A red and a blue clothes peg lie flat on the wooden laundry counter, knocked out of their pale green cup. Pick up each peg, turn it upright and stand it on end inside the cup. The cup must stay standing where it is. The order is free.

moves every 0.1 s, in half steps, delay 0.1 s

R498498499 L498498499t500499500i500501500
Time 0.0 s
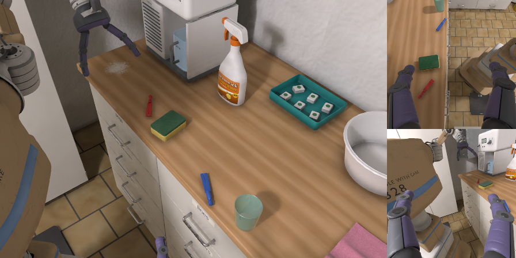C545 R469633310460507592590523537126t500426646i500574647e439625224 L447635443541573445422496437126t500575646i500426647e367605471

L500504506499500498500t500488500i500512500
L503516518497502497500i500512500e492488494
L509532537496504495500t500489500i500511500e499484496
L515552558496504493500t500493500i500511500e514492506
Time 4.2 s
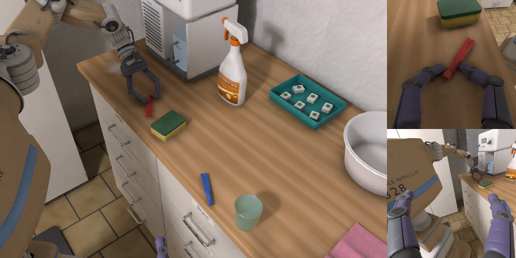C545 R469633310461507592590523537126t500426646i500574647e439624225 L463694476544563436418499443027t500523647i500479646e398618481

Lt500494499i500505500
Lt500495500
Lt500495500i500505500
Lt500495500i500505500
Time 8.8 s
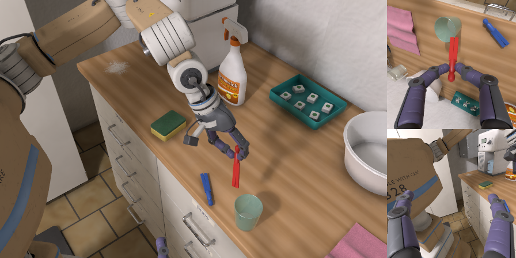C545 R469633310460507592590523537126t500426646i500574647e438625224 L525653374544589494434538565008t500513646i500489646e466585423

L546492417536528496500e497472334
L536500433539530497500
L525506451539528497500
L512510471531522499500
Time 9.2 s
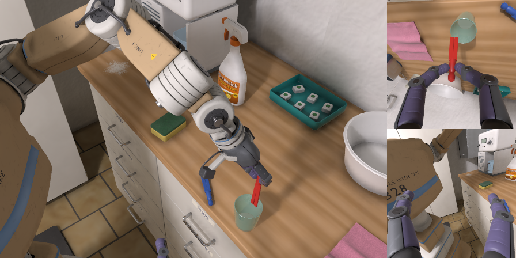C545 R469633310460507592590523537126t500426646i500574647e438625224 L534652360547588510449517584008t500513646i500489646e464582391

L504510486521516500500
Lt500494498i500507497
L497502503502504499500t500496499i500504499
Lt500497499
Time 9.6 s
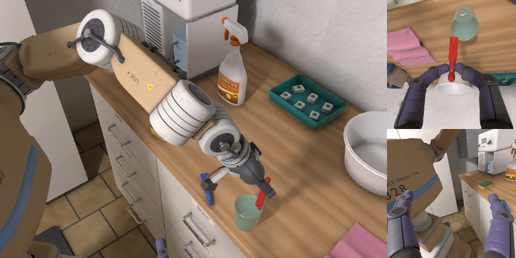C545 R469633310461507592590523537126t500426646i500574647e438625224 L535654358547587515456509589008t500514646i500489646e463585385

hold
L496498501
hold
L497498503503504503500
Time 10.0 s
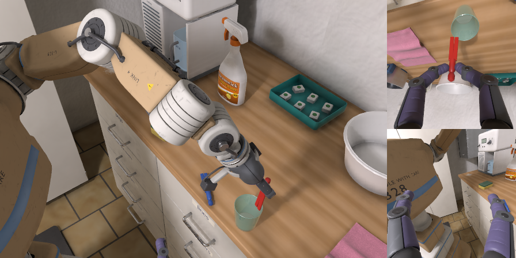C545 R469633310461507592590523537126t500426646i500574647e438625224 L535654357548587515456509589009t500514646i500489646e463585384

L499498504504510507500
L499496504505514509500
L499496504507516510500
L499508502507514508500
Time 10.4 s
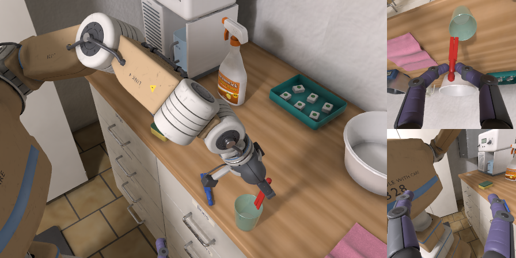C545 R469633310461507592590523537126t500426646i500574647e438625224 L535653358543589515464502593009t500514646i500489646e462586382

L497528503
L493548506501502502500
L493560506
L493562504
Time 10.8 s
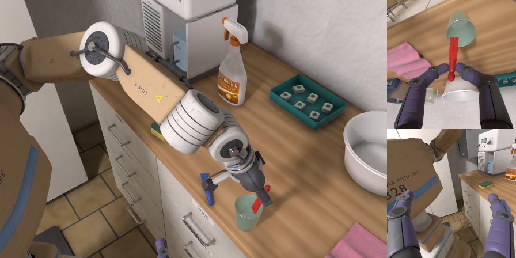C545 R469633310461507592590523537126t500426646i500574647e438625224 L535663358541590515467500595009t500514646i500489646e465590383

L492558502
L495546504
L495532504
L495520504
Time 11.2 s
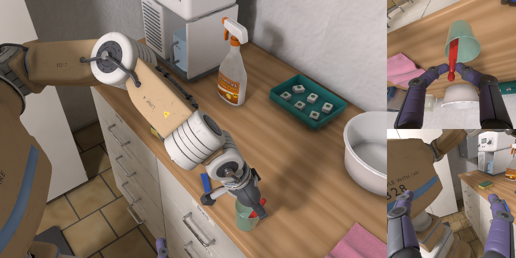C545 R469633310461507592590523537126t500426646i500574647e438625224 L535674358541590515467499595009t500514646i500489646e467596384

hold
hold
hold
hold
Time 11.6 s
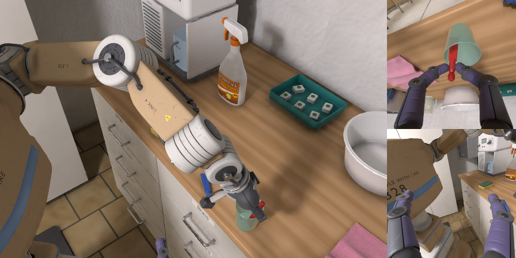C545 R469633310461507592590523537126t500426646i500574647e438625224 L534675358542590515467500595009t500514646i500489646e467596384

hold
L496498507
hold
hold
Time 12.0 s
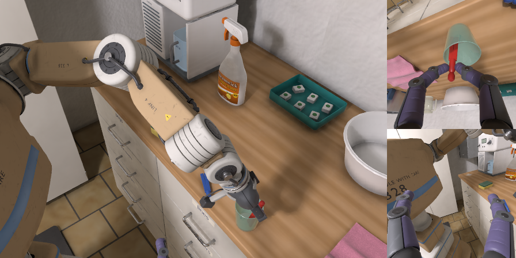C545 R469633310461507592590523537126t500426646i500574647e438625224 L534675358542590515467500595009t500514646i500489646e468596385

hold
Lt500499499i500502499
Lt500501500i500499500
Lt500503500i500497500
Lt500504500i500495500
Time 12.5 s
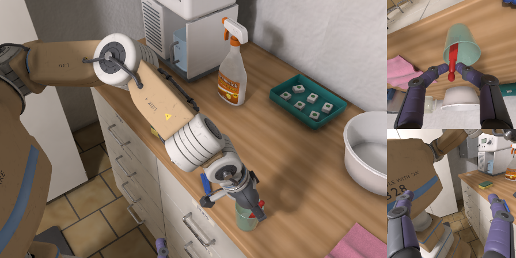C545 R469633310461507592590523537126t500426646i500574647e438625224 L534675358542590515467500595011t500515646i500488646e468596385

Lt500509500i500490500
Lt500507500
hold
hold
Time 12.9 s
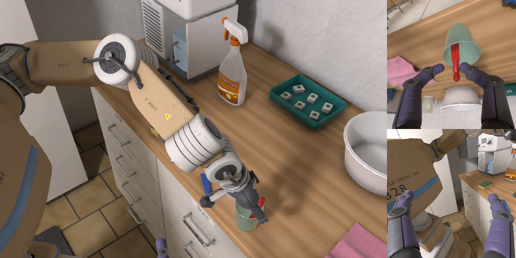C545 R469633310461507592590523537126t500426646i500574647e438625224 L534675358542590515467500595029t500523646i500478646e468596385

hold
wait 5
L492482502
L485460500
L480446502487492500500
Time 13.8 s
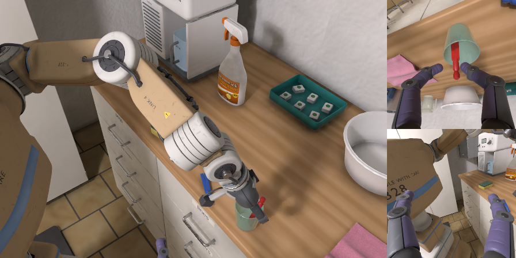C545 R469633310461507592590523537126t500426646i500574647e438625224 L533671358542590515467500595030t500524646i500477646e467593385

L475446507469480501500
L473458523455470503500
L472472538449466505500
L467488549448466509500
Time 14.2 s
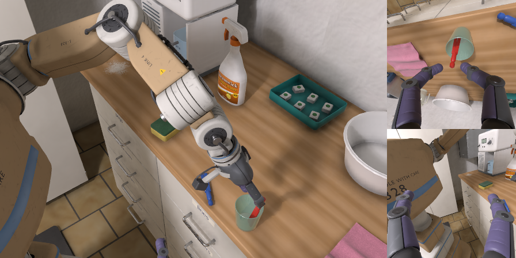C545 R469633310461507592590523537126t500426646i500574647e438625224 L528663361540592496450525583030t500524646i500477646e468587407

L463498559447464511500
L461506566448466515500
L459512573449466519500
L458520575450466523500
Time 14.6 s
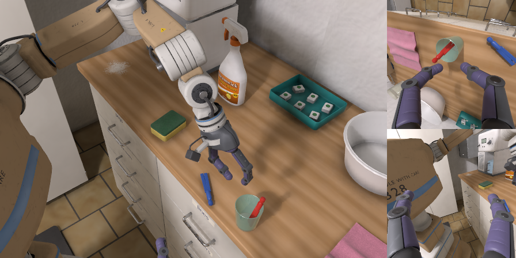C545 R469633310461507592590523537126t500426646i500574647e438625224 L520664374535589471429545553030t500524646i500477646e465595438

L458526575451468525500
L458532575450470529500
L459534573451470533500e431554589
L464540569451470538500
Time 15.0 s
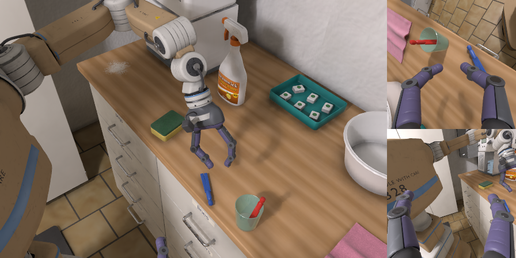C545 R469633310461507592590523537126t500426646i500574647e438625224 L512670389526581448410541518030t500524646i500477646e451608462

L468544560449470540500
L475544543454474541500
L483540528460478541500
L491530513470484532500
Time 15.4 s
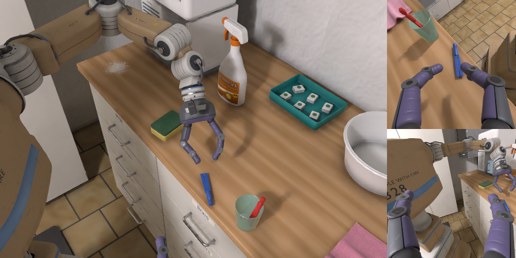C545 R469633311461507592590523537126t500426646i500574647e438625224 L506680399516566427401513489030t500524646i500477646e442617469

L494520502478490523500
L495508497489494512500
hold
L498498499500500500500
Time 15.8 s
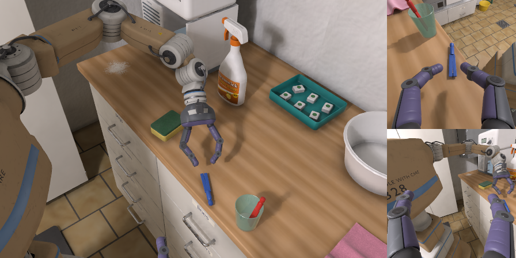C545 R469633310461507592590523537126t500426646i500574647e438625224 L506683399514560421401500483030t500524646i500477646e442620469

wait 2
L498496499500500500500
hold
L497500497
L497512490
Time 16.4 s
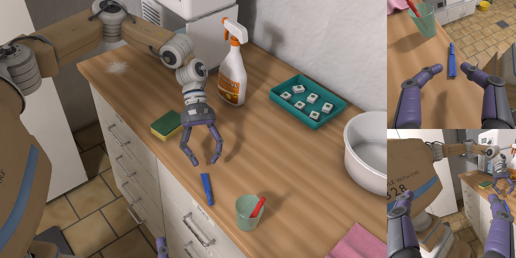C545 R469633310461507592590523537126t500426646i500574647e438625224 L506683399513560421401500484030t500524646i500477646e443620469

L498524486
L497532484
L498536486
L497532488
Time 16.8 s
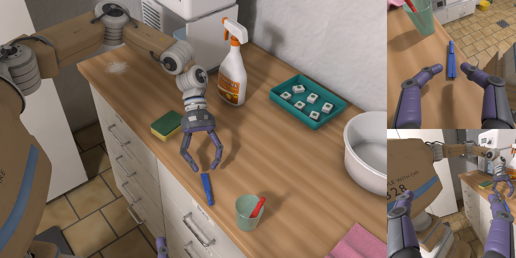C545 R469633310461507592590523537126t500426646i500574647e438625224 L506689397513560421401500484030t500524646i500477646e445624467

L497526490
L498518494
L498510499
L498504499
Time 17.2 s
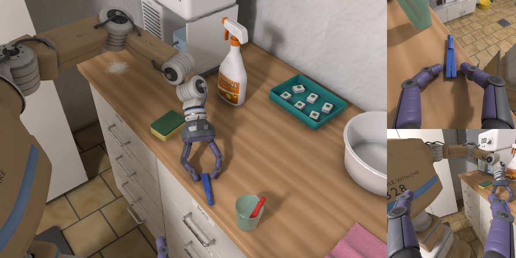C545 R469633310461507592590523537126t500426646i500574647e438625224 L506694395513560421401500484030t500524646i500477646e446626466

Lt500499499
hold
Lt500499500
Lt500496500i500504500
L496498501
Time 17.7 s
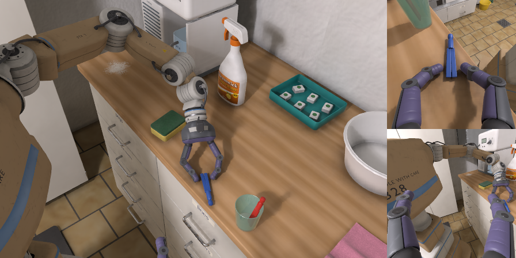C545 R469633310461507592590523537126t500426646i500574647e438625224 L506694395513559421401500484029t500523646i500478646e446626466

Lt500495500
Lt500495500i500504500
L498498499t500495500i500504500
Lt500495500i500504501
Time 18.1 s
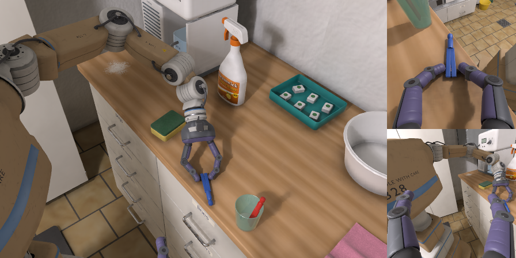C545 R469633310461507592590523537126t500426646i500574647e438625224 L506694395513560421401500484020t500519646i500483646e446626466

Lt500494500i500504501
Lt500494500i500505500
Lt500494500i500506500
Lt500494500i500506500
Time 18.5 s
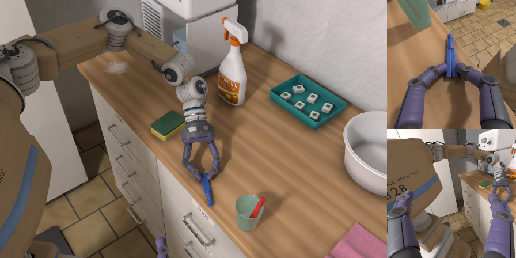C545 R469633310461507592590523537126t500426646i500574647e438625224 L506694395513560421401500484010t500514647i500487647e446626466

L498496501t500497498i500504498
L498490501t500494497i500508496
L498478499t500493496i500510495
L498462499t500496498i500506497
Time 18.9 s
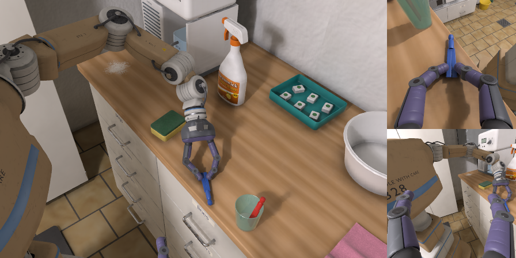C545 R469633310461507592590523537126t500426646i500574647e438625224 L506693395513560421401500484008t500512646i500488647e445625466

L498452499i500505498
L498448499t500497499e501478504
L498454499e501480502
L498472499e502490499
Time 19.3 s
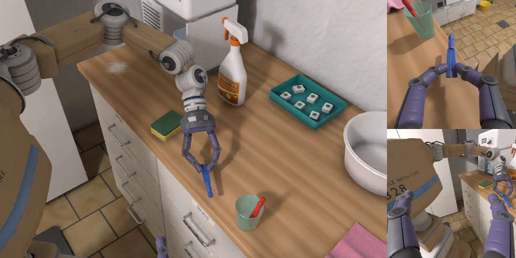C545 R469633310461507592590523537126t500426646i500574647e438625224 L506684396513560421401500483008t500513646i500488647e444622468

L497490497e505496496
hold
L498496499500502500500
L498496499
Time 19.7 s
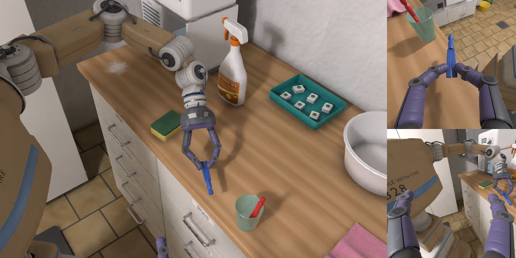C545 R469633310461507592590523537126t500426646i500574647e438625224 L506682396513560421401500484009t500513646i500488647e444620468

hold
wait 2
L499496496
L498496494
hold
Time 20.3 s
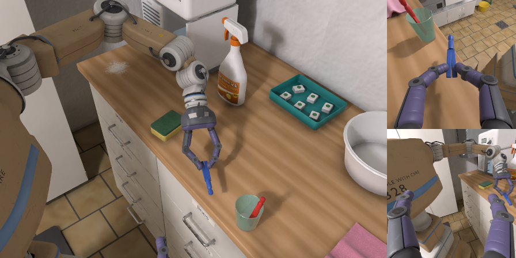C545 R469633310461507592590523537126t500426646i500574647e438625224 L506682395513560421401500484009t500513646i500488647e444620468

hold
hold
L497492497503504489500
L498486494507508475500
L500478492512514457500
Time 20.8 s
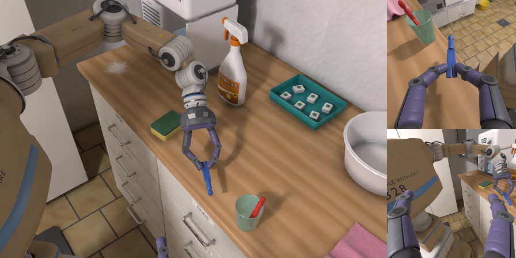C545 R469633310461507592590523537126t500426646i500574647e438625224 L506681394515560422401509487009t500513646i500488647e443620469

L502470487519518444500
L506460477524522439500
L509456472528524440500
L511452466530526441500t500495498i500507497
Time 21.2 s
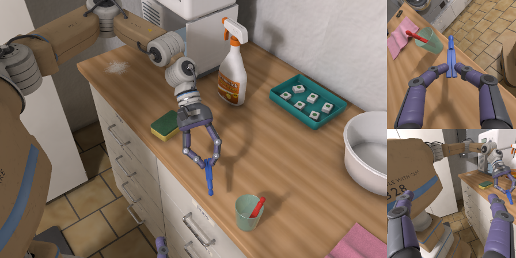C545 R469633310461507592590523537126t500426646i500574647e438625224 L508675391528562427411545504008t500513646i500488647e440618471

L513450461535526442500t500494498i500508497
L517452458538526445500i500509496
L519452457539526449500t500493497i500510496e538466472
L517450453543528450500
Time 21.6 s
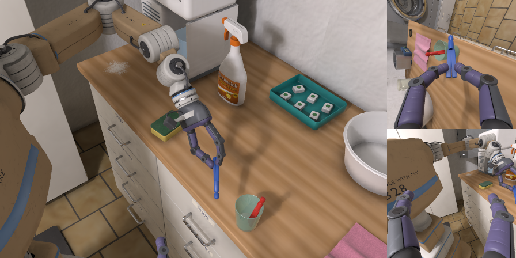C545 R469633310460507592590523537126t500426646i500574647e438625224 L512664382544565438445574539008t500512646i500488646e445612467

L517452453546528451500t500494498i500508497
L517456453547528455500t500494498i500509497
L518460455548530459500i500510496
L517466458551530462500
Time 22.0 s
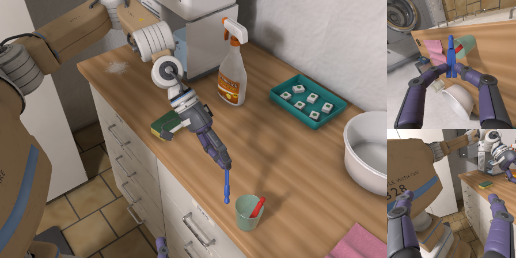C545 R469633310460507592590523537126t500426646i500574647e438625224 L517655373555568451483566573008t500512646i500488647e455603456

L516472462554530463500
L513480465557532466500e536444423
L508488471556530471500e529450423
L506496479555530475500e525462428
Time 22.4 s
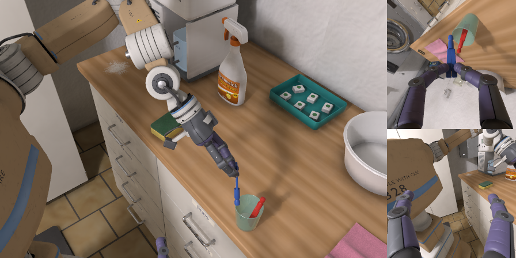C545 R469633310460507592590523537126t500426646i500574647e438625224 L521651366562570465516532593008t500512646i500488646e462592441

L504504484550528479500
L502504493535520485500
L497504497525512493500i500509497
L496502501512506497500t500496499i500506498
